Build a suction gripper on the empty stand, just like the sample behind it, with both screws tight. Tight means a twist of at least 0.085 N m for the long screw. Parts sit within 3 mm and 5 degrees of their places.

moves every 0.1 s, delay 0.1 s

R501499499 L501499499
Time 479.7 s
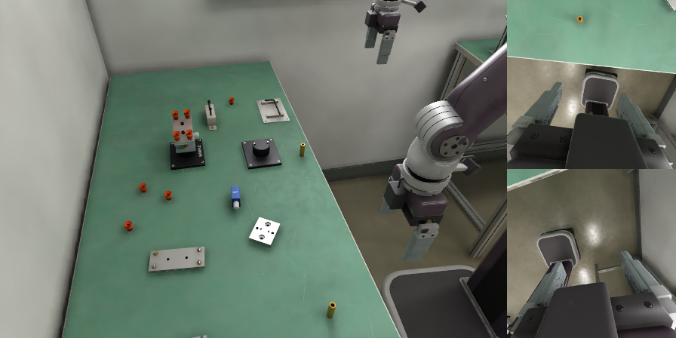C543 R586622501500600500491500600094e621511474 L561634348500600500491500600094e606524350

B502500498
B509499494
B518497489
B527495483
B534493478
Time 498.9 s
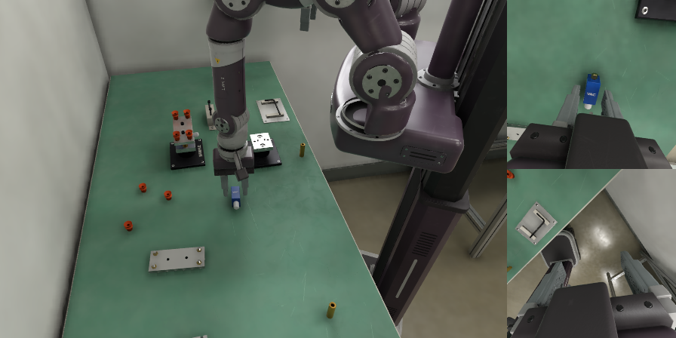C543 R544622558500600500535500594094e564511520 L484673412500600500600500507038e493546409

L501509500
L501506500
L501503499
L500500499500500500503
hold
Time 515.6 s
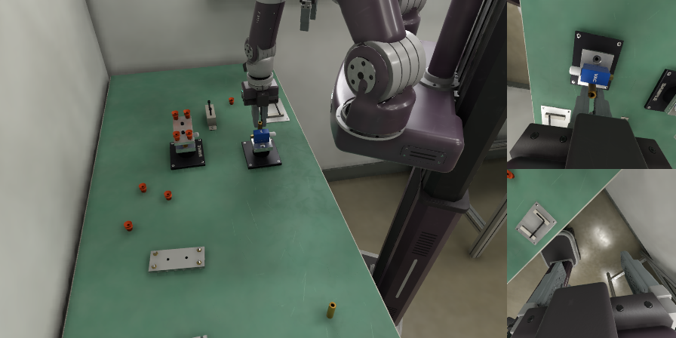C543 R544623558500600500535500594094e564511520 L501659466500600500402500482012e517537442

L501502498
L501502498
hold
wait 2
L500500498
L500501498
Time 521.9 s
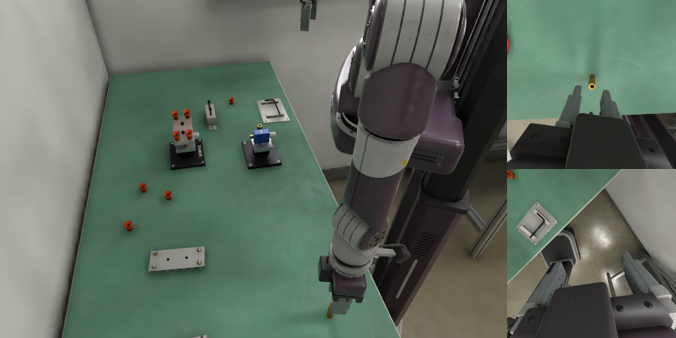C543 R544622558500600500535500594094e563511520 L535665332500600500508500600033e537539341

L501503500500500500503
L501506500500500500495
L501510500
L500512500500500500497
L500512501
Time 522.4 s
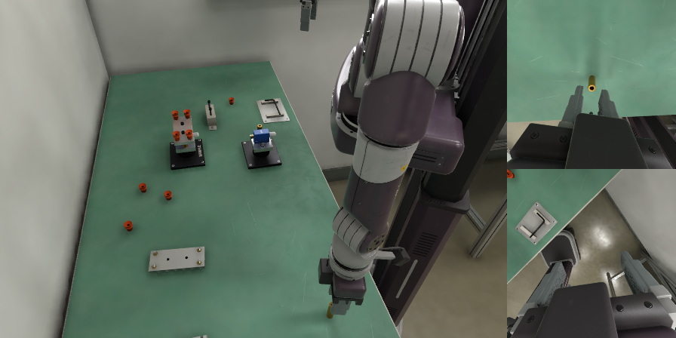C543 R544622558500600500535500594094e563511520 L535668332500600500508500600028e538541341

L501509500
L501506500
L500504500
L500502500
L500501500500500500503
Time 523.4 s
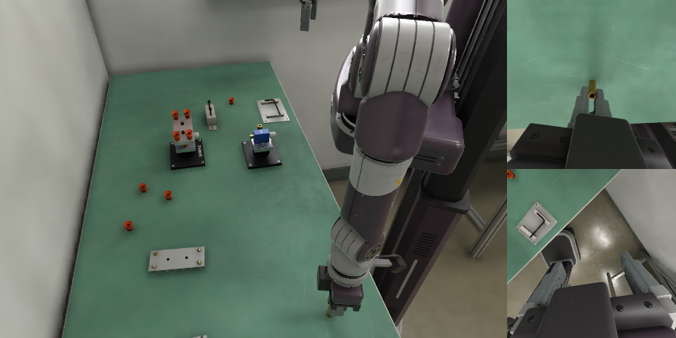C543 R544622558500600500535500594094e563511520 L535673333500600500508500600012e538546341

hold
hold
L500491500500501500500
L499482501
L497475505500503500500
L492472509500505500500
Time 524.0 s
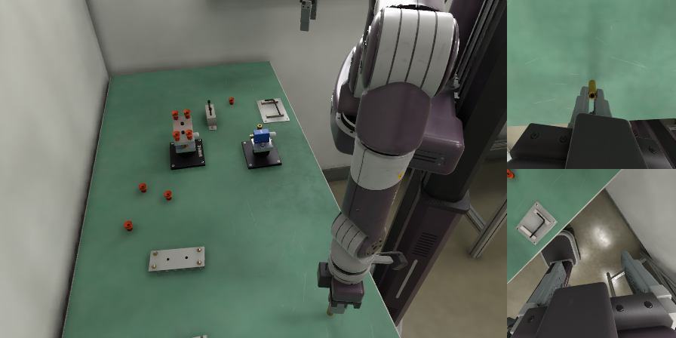C543 R544622558500600500535500594094e563511520 L535669333500600500509500600012e538543341

L481477519500509500500
L470485529501512500500
L464491534501514500500
L463495536501514501500
L463496536501514501500
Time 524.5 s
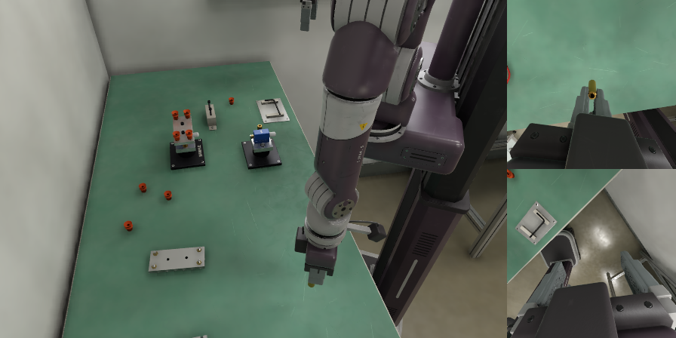C543 R544622558500600500535500594094e563511520 L524659344502600499526501597012e528533353

L463495536501514501500
L463495535502514501500
L465497536502515501500
L471498541501515501500
L479498546501515501500
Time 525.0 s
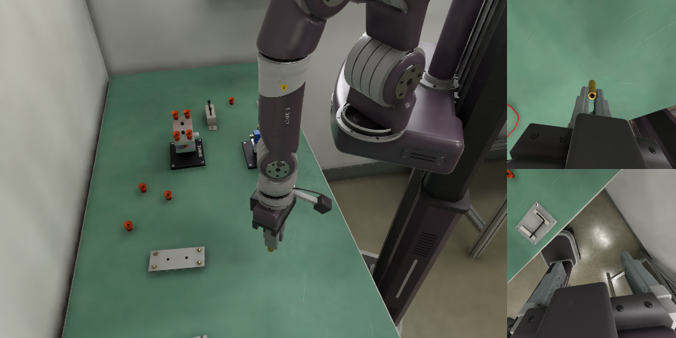C543 R544622558500600500535500594094e563511520 L504656363501600499550500587012e512530368

L491497549502515501500
L501498551502515501500
L505499551502515501500
L505498551502515500500
L504498551502515500500
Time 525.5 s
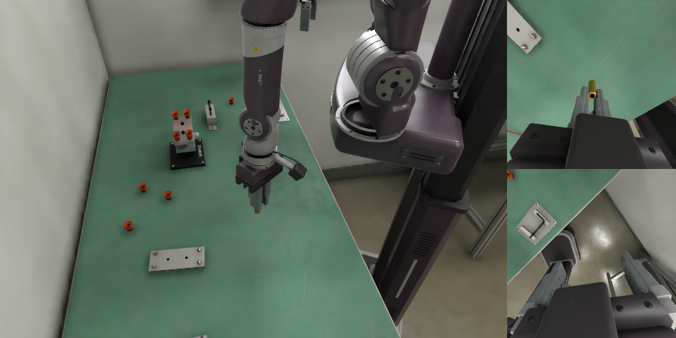C543 R544622558500600500535500594094e563511520 L499655388500600498572501570012e510529389

L504499551501514500500
L504499551501514500500
L504498551502515500500
L505500551502515499500
L504501551502514499500
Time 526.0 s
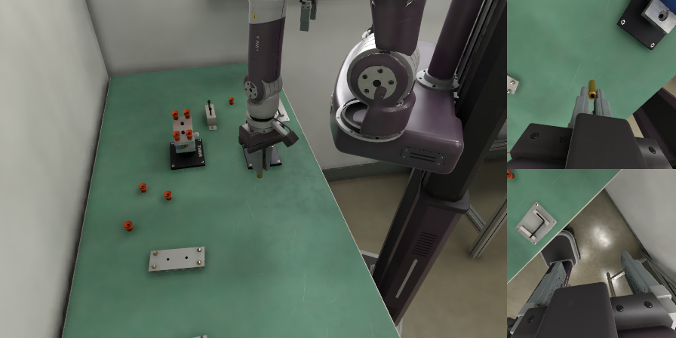C543 R544622558500600500535500594094e563511520 L501653416499600498587501548012e512527411

L503501551501514500500
Re500501500 L503501548501513500500e494501547
L504502543502511500500
L504504537502510500500
L503506530501508500500
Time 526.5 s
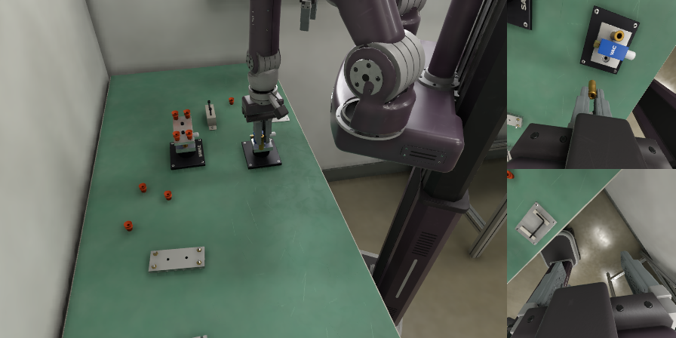C543 R544623559500600500535500594094e564511520 L502653442500600499596501526012e510527435

L503507522501506499500
L503509512
L502510503
L501507499
hold
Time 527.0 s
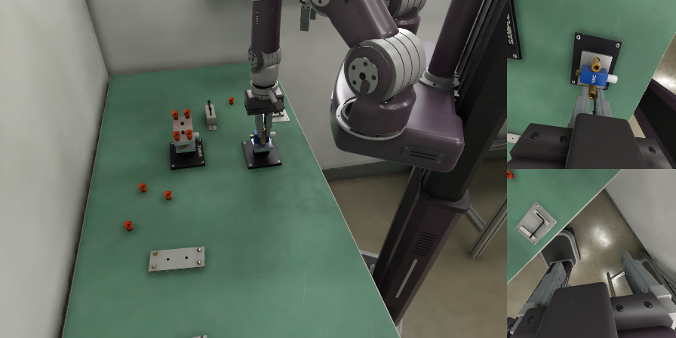C543 R544623558500600500535500594094e564511519 L503658452500600499598500518012e510531443

hold
hold
L501500499
L501502498
L500503498
L500502498
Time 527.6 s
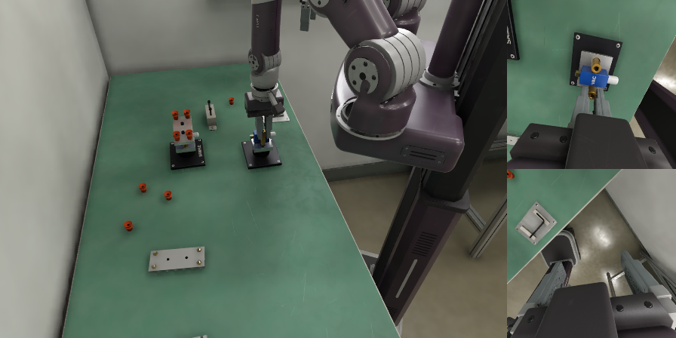C543 R544623558500600500535500594094e564511519 L503659452500600500598500518012e510533443

hold
hold
hold
L501500498
L501501498
L500501498
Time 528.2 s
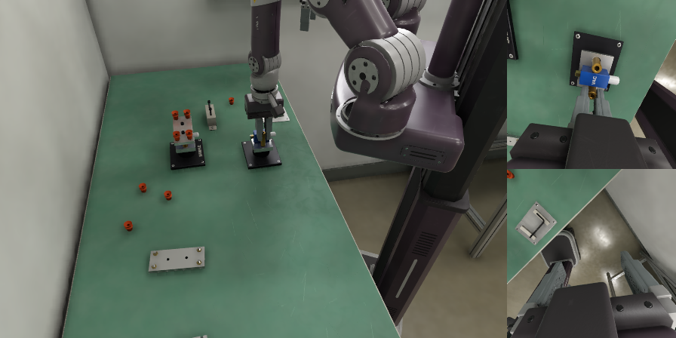C543 R544623558500600500535500594094e564511519 L503660452500600500598500518012e510533444

L500502499
L500502499
L501502499
L501502498
L501502498
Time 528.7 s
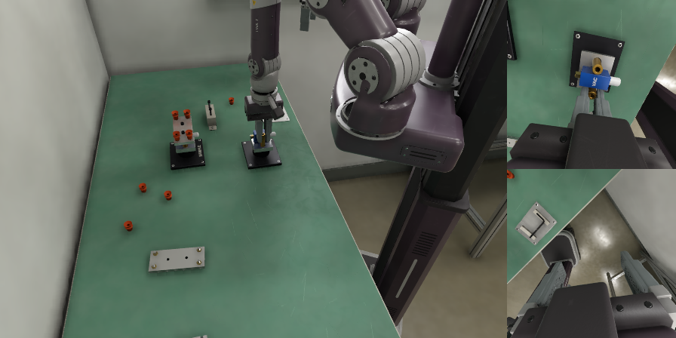C543 R544623558500600500535500594094e564511519 L503661452500600500598500518012e509534444

hold
hold
hold
L501500498500500500516
hold
hold
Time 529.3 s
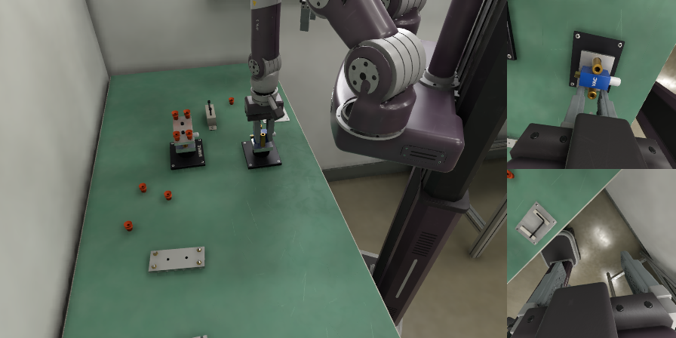C543 R544623558500600500535500594094e563511520 L503661452500600500598500518028e509535444

hold
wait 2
L500491498
L499483497500500500504
L497478492500497500500
L494478485500493500506
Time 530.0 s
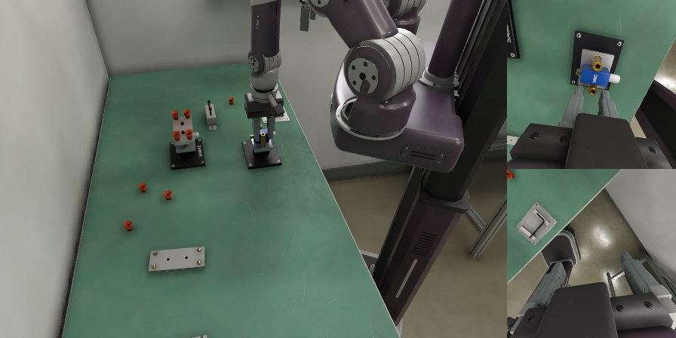C543 R544623559500600500535500594094e564511519 L503658451500600500598500518028e510531442

L489484476500489500500
L486492468500485500504
L484497463500482500500
L483500463500482500504
L483501463500483500500
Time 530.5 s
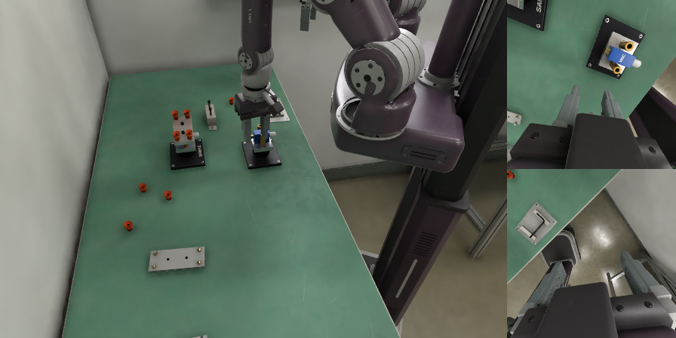C543 R544623558500600500535500594094e564511520 L497651438500600500592500539038e505525431

L483501463500483500504
L483501462500482500500
L483502463500482500504
L483502463500482500500
L483503463500482500504
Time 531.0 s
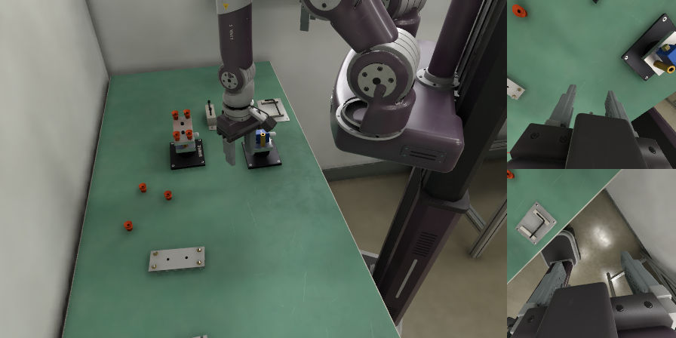C543 R544623558500600500535500594094e564511520 L487651420500600500575500566050e495525415

L482505463500482500500
L480506463500483500504
L478507462500482501500
L477507463500482501504
L477507464499483500500
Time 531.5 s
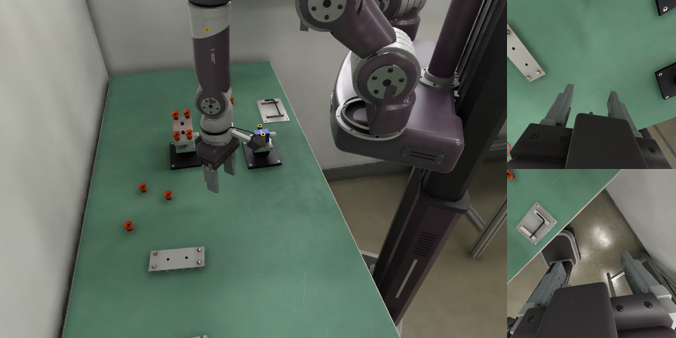C543 R544622558500600500535500594094e564511520 L476654401501600500550499587058e488528398

L477507464499483500503
L477507464499482501500
L477507464500482501504
L476508464500483501500
L477510466499483500503
